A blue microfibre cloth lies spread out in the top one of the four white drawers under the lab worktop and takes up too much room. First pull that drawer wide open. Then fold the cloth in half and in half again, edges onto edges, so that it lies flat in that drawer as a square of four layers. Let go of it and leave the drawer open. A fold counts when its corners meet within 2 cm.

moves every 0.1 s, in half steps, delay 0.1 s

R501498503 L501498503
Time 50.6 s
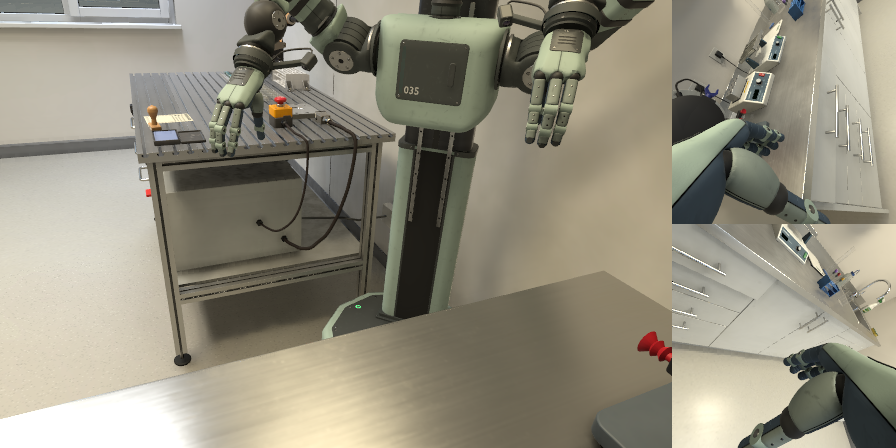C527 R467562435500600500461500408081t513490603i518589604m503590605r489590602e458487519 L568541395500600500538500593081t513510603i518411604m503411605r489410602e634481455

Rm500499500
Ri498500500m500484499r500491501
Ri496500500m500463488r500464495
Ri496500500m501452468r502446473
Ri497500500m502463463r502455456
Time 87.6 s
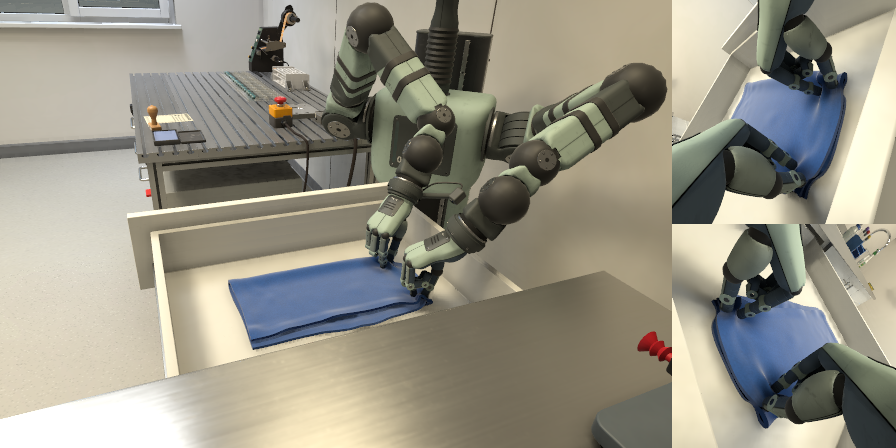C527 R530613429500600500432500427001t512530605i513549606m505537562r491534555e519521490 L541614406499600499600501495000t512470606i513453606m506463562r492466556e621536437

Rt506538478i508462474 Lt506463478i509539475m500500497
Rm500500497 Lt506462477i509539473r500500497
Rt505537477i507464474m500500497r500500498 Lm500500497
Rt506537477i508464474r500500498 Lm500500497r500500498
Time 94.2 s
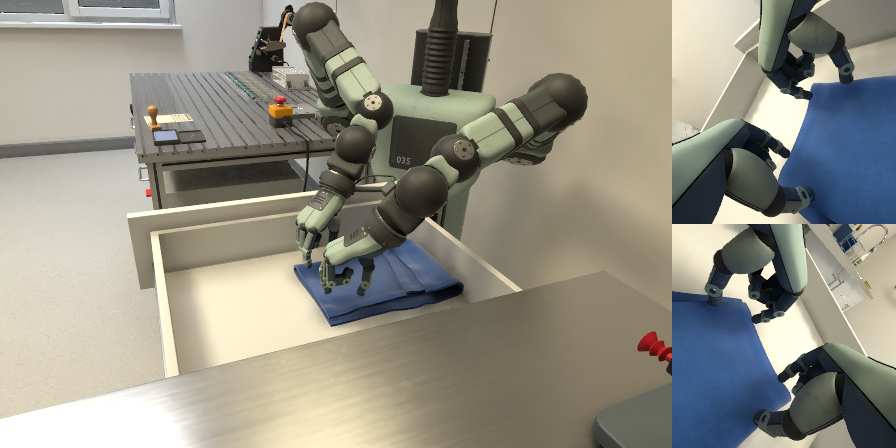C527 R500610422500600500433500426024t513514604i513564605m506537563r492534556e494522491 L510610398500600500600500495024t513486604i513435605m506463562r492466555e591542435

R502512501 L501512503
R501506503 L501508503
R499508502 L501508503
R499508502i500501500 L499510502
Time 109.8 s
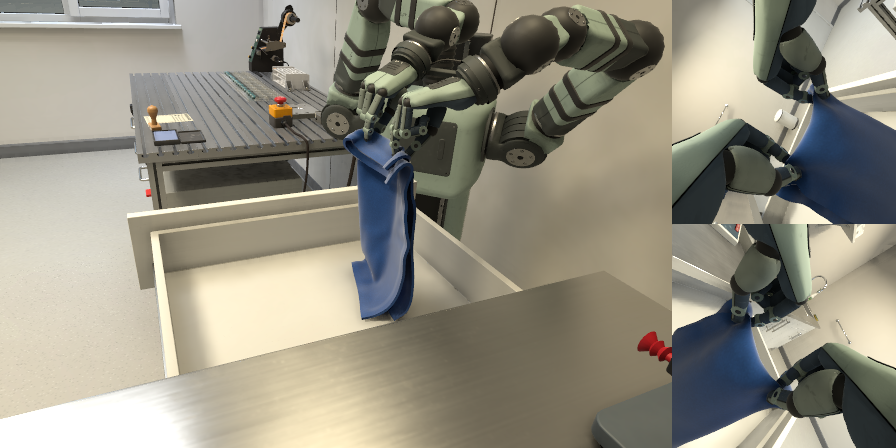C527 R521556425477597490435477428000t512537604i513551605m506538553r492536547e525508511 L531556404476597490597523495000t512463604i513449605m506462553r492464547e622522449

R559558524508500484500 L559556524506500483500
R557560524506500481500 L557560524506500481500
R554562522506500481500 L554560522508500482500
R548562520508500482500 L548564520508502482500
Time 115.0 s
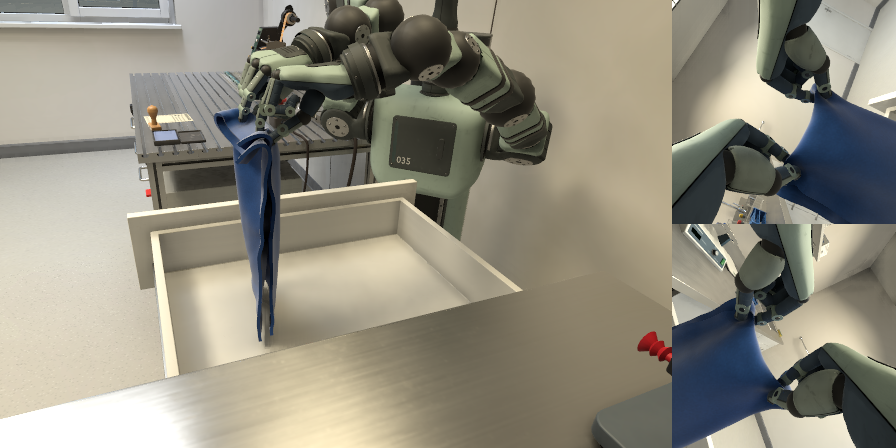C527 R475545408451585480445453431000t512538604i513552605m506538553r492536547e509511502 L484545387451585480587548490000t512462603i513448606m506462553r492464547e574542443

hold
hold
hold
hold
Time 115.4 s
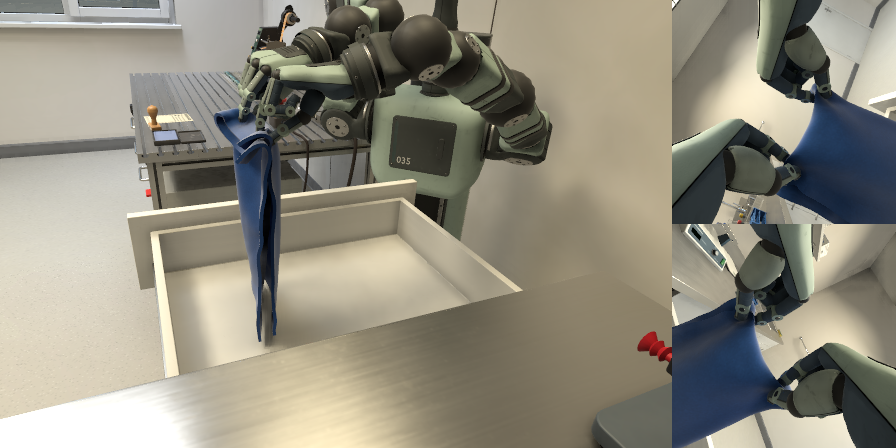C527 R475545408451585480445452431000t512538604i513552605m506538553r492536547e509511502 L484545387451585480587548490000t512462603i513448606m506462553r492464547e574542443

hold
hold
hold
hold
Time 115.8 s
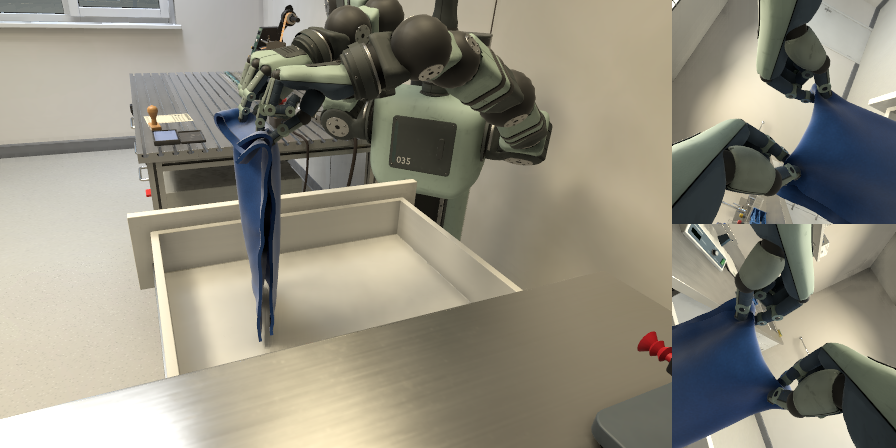C527 R475545408451585480445452431000t512538604i513552605m506538553r492536547e509511502 L484545387451585480587548490000t512462603i513448606m506462553r492464547e574542443

hold
hold
hold
hold
R511512506499502497500 L512512508501500498500
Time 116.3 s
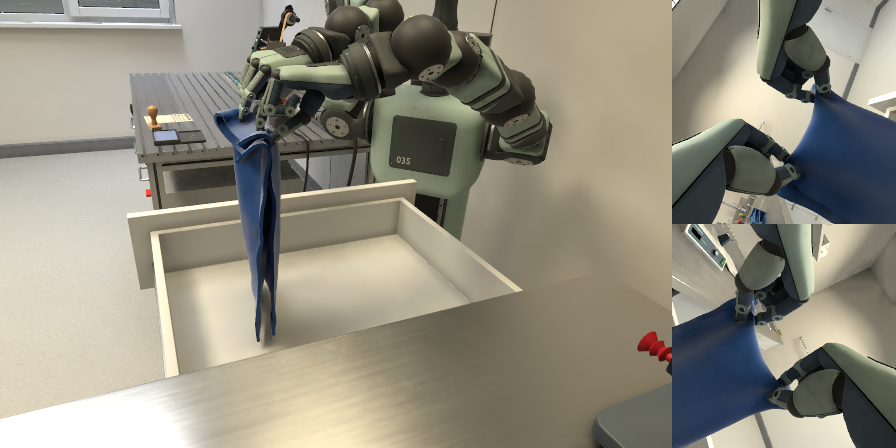C527 R475545408451585480445452431000t512538604i513552605m506538553r492536547e509511502 L484545387451585480587548490000t512462603i513448606m506462553r492464547e574542443

R522524510499502496500 L525526515501500496500
R537530515503500492500 L542530520503500492500
R548528520504500489500 L551528524503500491500
R553524524504500487500 L554522527504500489500
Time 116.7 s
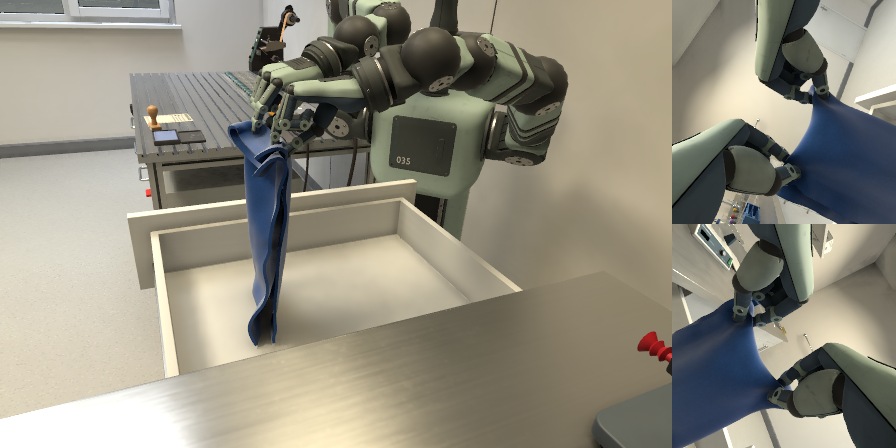C527 R481550410455587481443456431000t512538604i513552605m506538553r492536547e509511503 L490550389455587481589544491000t512463603i513448606m506462553r492464547e584536441

R557520525506500487500 L556520527504500487500
R559518526506500487500 L559518526504500487500e554482501
R559518526506500487500 L559518526506500487500
R557516524504500487500 L559516526506500487500
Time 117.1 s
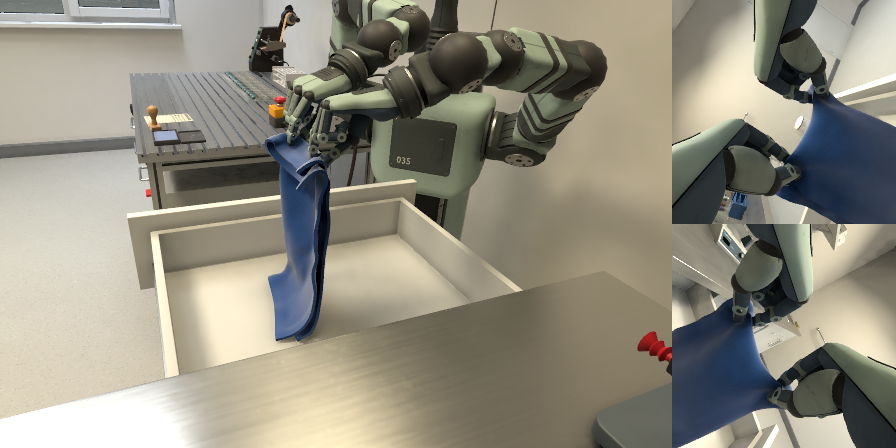C527 R493555415463592485439464430000t512538604i513552605m506538553r492536547e512510505 L502555394463591484593537493000t512463603i513448606m506462553r492464547e598529442

R557516524504500487500 L559516526505500485500
R557516524506500487500 L557516525505502485500
R559518526506500487500 L557516525507502485500
R557520525506500487500 L557520525506500487500
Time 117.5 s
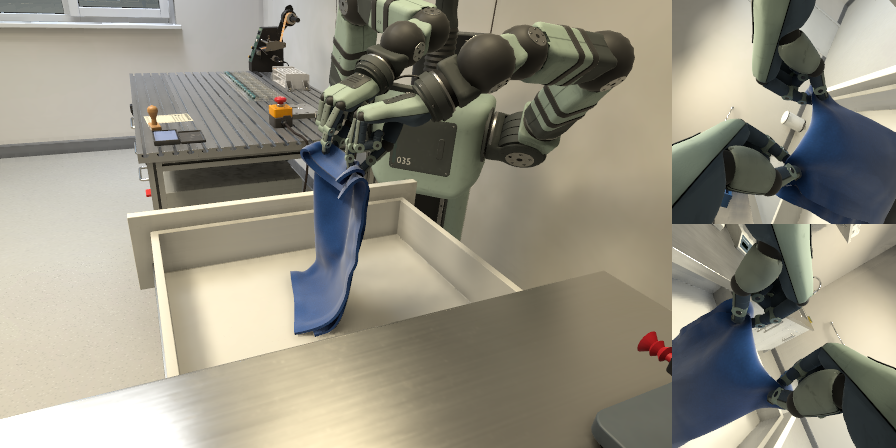C527 R505559419472595488436472428000t512537604i513552605m506538553r492536547e515509506 L515559399472595488596528494000t512463603i513448606m506462553r492464547e609526444

R555522525504500487500 L555522525504500487500
R554526522504500487500 L554526522504500487500
R552530522504500487500 L554528522504500487500
R552532522506500487500 L552530522504500487500
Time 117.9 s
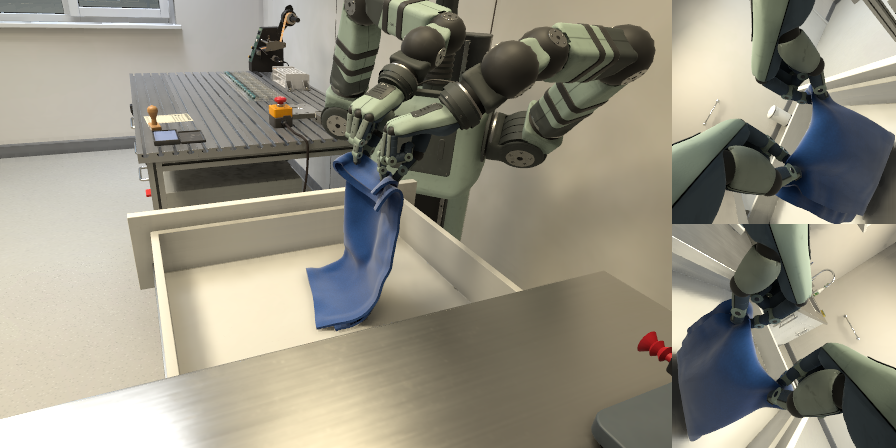C527 R517564424481598492434481427000t512537604i513551605m506538553r492536547e518509507 L527564403480598492598520495000t512463604i513449606m506462553r492464547e617523446

R552532522506500489500 L552532522504500487500
R552532522506500489500 L552534522506500489500
R550534521504500489500 L552532522506500489500
R551534519504500489500 L550534521504500489500
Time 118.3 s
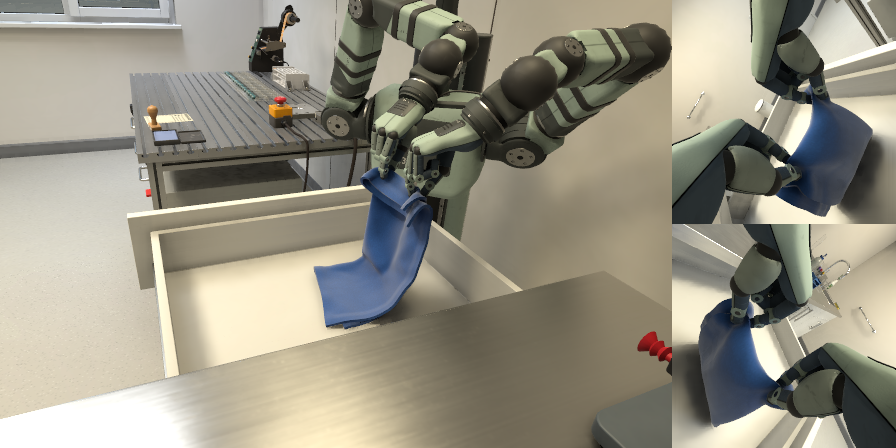C527 R529571428488599495433489427000t512537604i513551605m506538553r492536547e520510505 L538571407488599495599512496000t513463604i513449605m506462553r492464547e625523449

R550534521504500489500 L550532521504502489500
R550532521506500489500 L550532521504502489500
R546528520504500489500 L546528520504500489500
R537522515503500491500 L537522517503500491500
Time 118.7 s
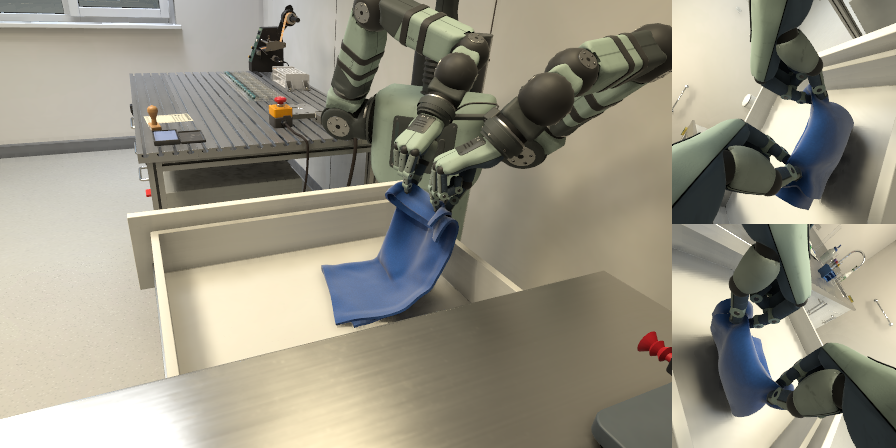C527 R540578432496600499432496427000t512537604i513551605m506538553r492536547e522511503 L549578411496600498600504495000t513464604i513449605m506462553r492464547e632523452

R525516513503500492500 L525516513503500492500
R513508506 L513508506
hold
L499498502501500498500
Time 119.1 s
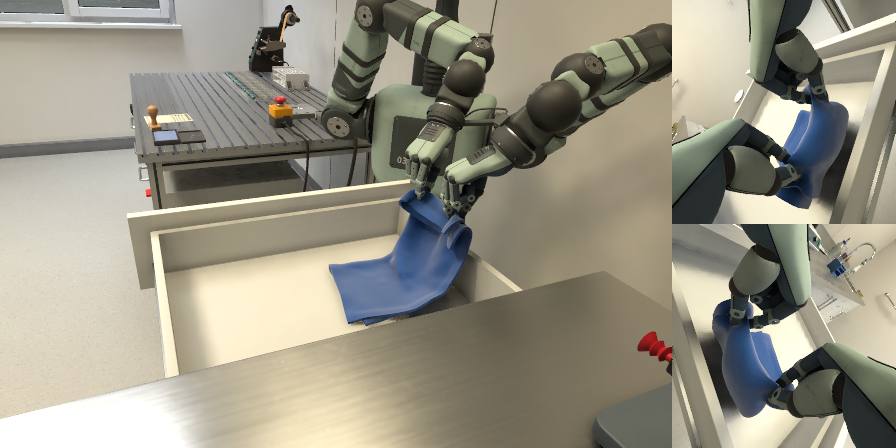C527 R545581433500600500432500427000t512537604i513551605m506538553r492536547e523513502 L554581413499600499600501496000t513464604i513449605m506462553r492464547e635523453

R499498504
hold
hold
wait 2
R496484501501498498500e492500497 L495484503501500498500
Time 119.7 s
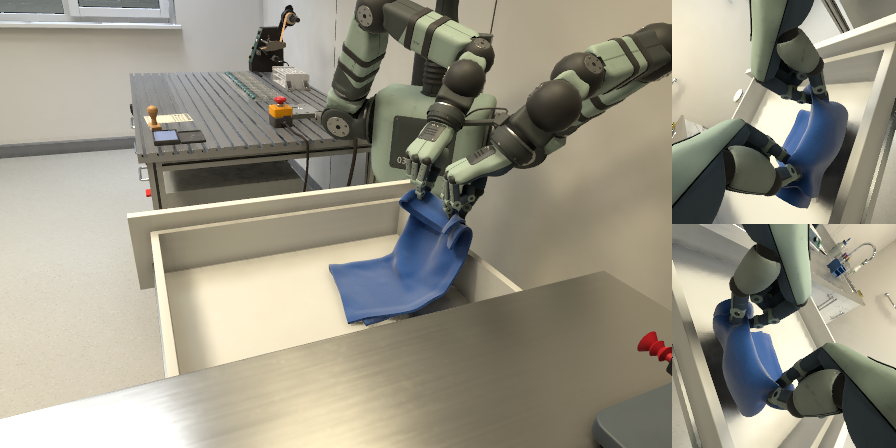C527 R545581433500600500432500427000t512537604i513551605m506538553r492536547e523513502 L554581413500600500600500496000t513464604i513449605m506462553r492464547e634522453

R493468502501498496500e489496502 L493468502501500496500
R489450502503500492500 L489450501503500492500
R489438502503500491500 L487438500503500491500
R485424499504500489500 L485424499504500489500
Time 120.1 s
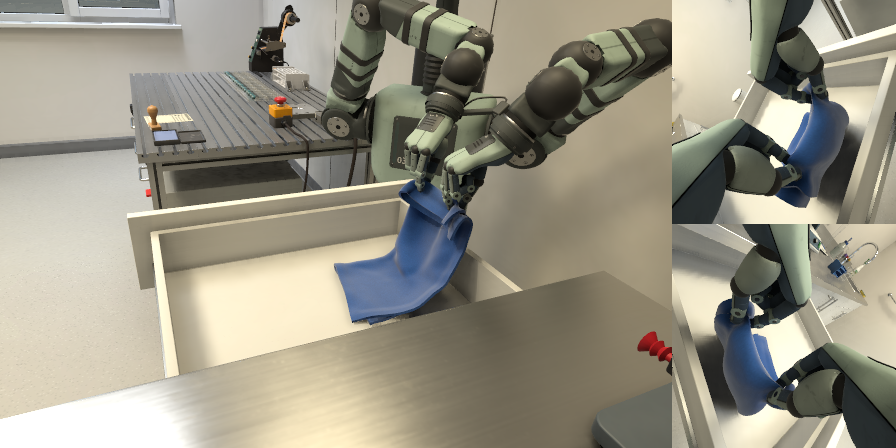C527 R544576433503600501432503426000t512537604i513551605m506538553r492536547e521511503 L553576412503600501600497496000t513464604i513449605m506462553r492464547e632520454

R485416499506500489500 L484414499506500487500i508535478
R485414499506500489500e520488530 L486414497506500487500
R487418500504498489500e528492524 L488420498504500489500
R490430499503500491500e527500513 L490430499503500491500
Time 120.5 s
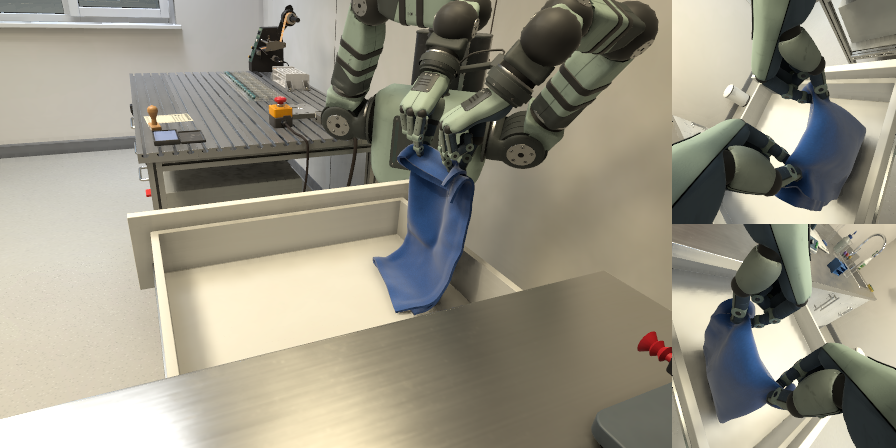C527 R541559433511599505433511427000t512537604i513551605m506538553r492536547e522509509 L550559412511599505599489496000t513464604i513449605m506462553r492464547e621514458

R492444499503500492500 L492442499503500491500
R494458500504500495500 L492458497503500492500
R496468501501500496500 L494472500
R497482501501500498500 L497484501501500498500
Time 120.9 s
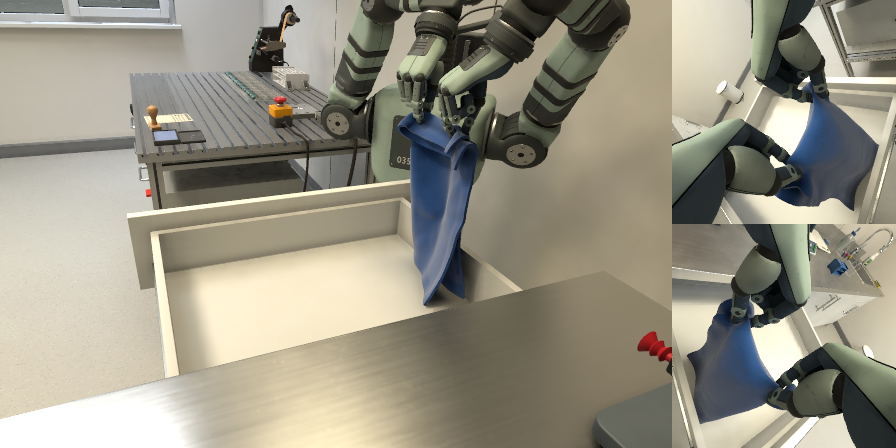C527 R540547432516598507434516427000t512537604i513551605m506538553r492536547e528509511 L549547411517598507599484495000t513464604i513450605m506462553r492464547e611512460

hold
hold
hold
hold
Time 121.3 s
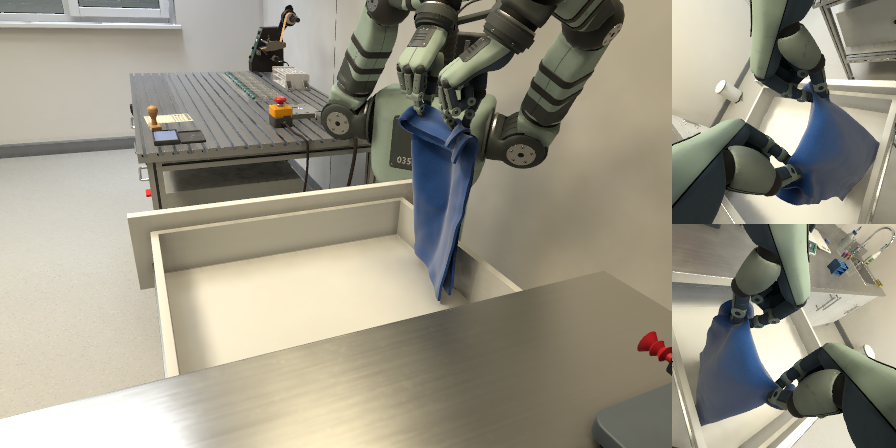C527 R540545432517598507434517427000t512537604i513551605m506538553r492536547e530509511 L549545411517598507598483495000t513464604i513450605m506462553r492464547e609512460

hold
hold
hold
hold
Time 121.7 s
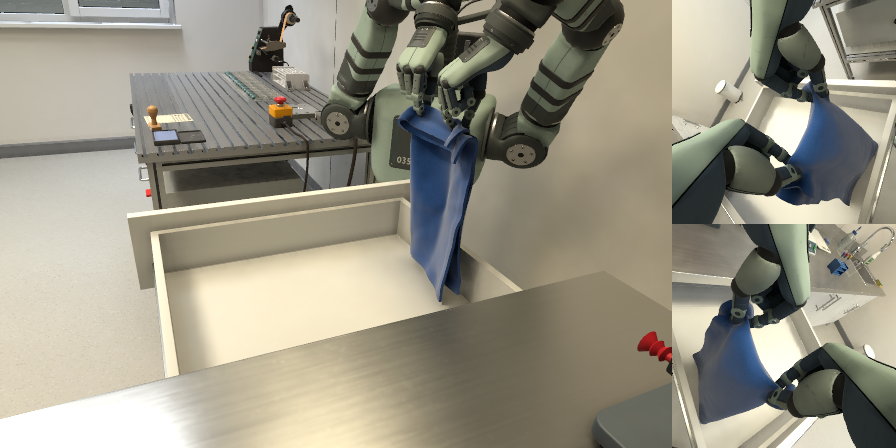C527 R540545432517598507434517427000t512537604i513551605m506538553r492536547e530509511 L549545411517598507598483495000t513464604i513450605m506462553r492464547e609512460

hold
hold
hold
hold
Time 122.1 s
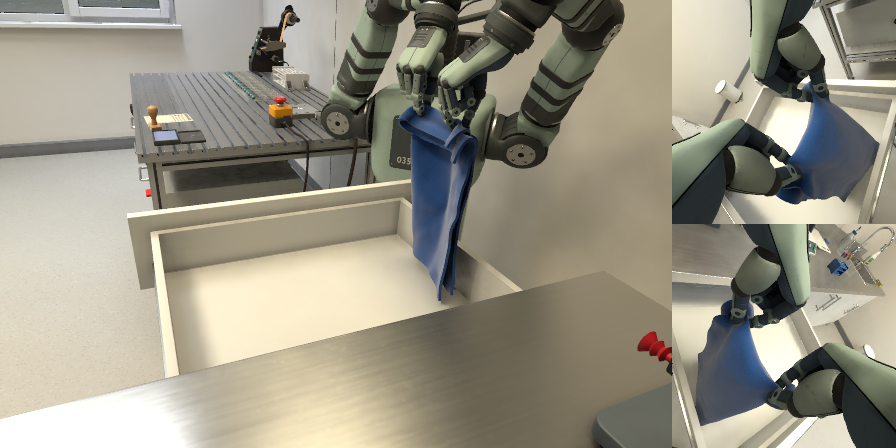C527 R540545432517598507434517427000t512537604i513551605m506538553r492536547e530509511 L549545411517598507598483495000t513464604i513450605m506462553r492464547e609512460

hold
hold
hold
hold
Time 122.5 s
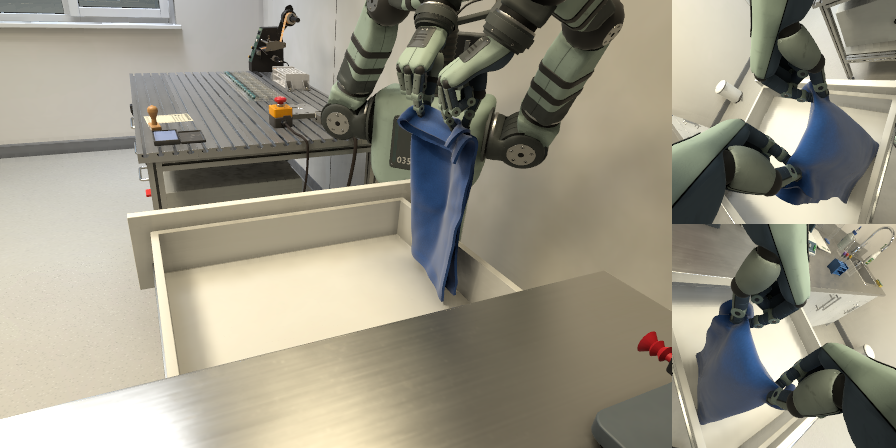C527 R540545432517598507434517427000t512537604i513551605m506538553r492536547e530509511 L549545411517598507598483495000t513464604i513450605m506462553r492464547e609512460

hold
hold
hold
hold
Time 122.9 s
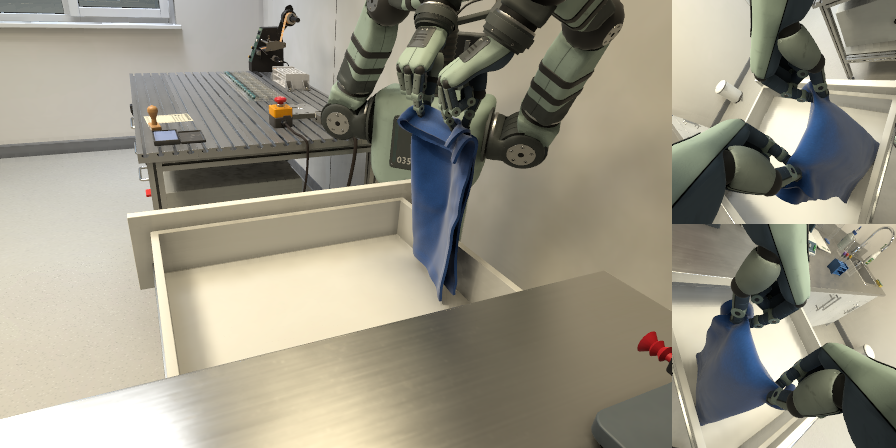C527 R540545432517598507434517427000t512537604i513551605m506538553r492536547e530509511 L549545411517598507598483495000t513464604i513450605m506462553r492464547e609512460

hold
hold
hold
hold
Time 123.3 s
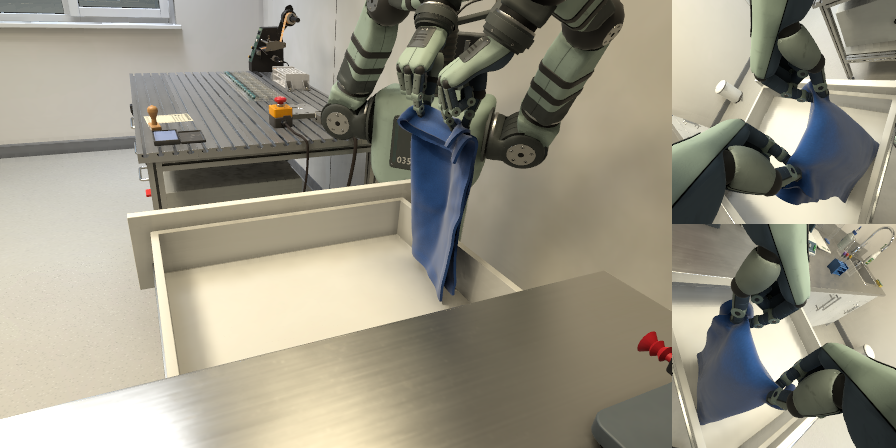C527 R540545432517598507434517427000t512537604i513551605m506538553r492536547e530509511 L549545411517598507598483495000t513464604i513450605m506462553r492464547e609512460

hold
hold
hold
hold
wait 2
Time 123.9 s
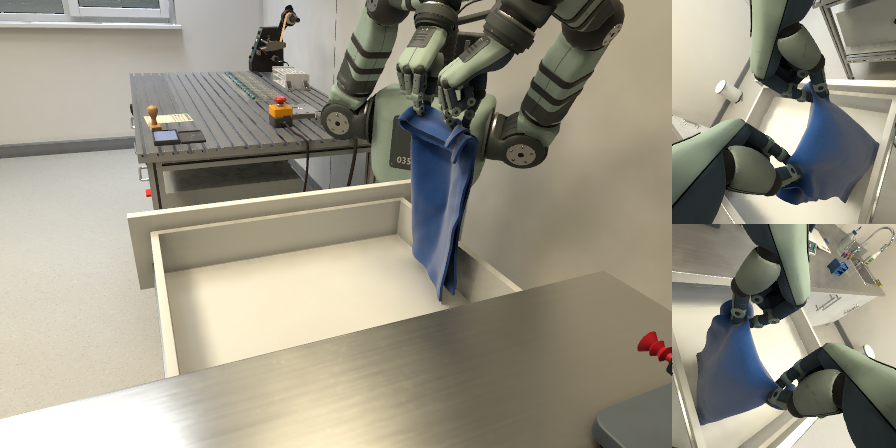C527 R540545432517598507434517427000t512537604i513551605m506538553r492536547e530509511 L549545411517598507598483495000t513464604i513449605m506462553r492464547e609512460

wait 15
R489514501 L489512501
R478528497499500502500 L478524497499502502500
R461534489497500503500 L461532489498502506500
R449532483496500507500 L449530483495500509500
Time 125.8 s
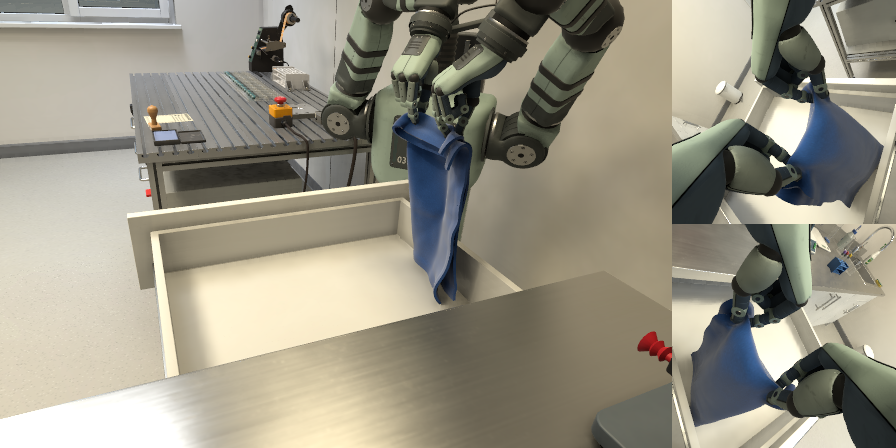C527 R537548431516598507434516427000t512537604i513551605m506538553r492536547e526509510 L546548410516598507599484494000t513464604i513449605m506462553r492464547e608513459

R441526480495500509500 L442526478494500511500
R439522480496500511500 L439522480494500511500
R437520479496500513500 L439520480496500513500
R437520479494500513500 L437518479496500513500
